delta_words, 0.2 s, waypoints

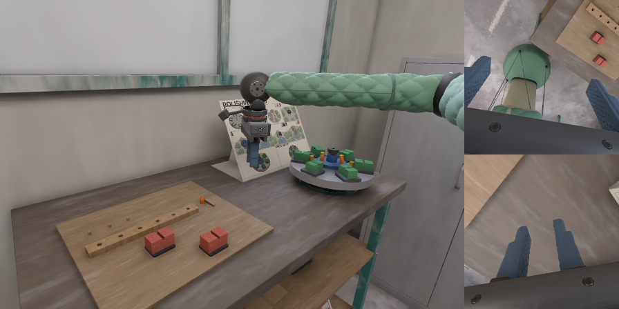R 67 272 720, 1 100 0, -19 0 98, 28. L -283 -130 251, 0 100 0, 46 0 89, 110. Camera 401, 1 33 94, 100 -4 0

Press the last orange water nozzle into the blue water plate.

R left 58 down 9 near 22 ccw 12 L right 0
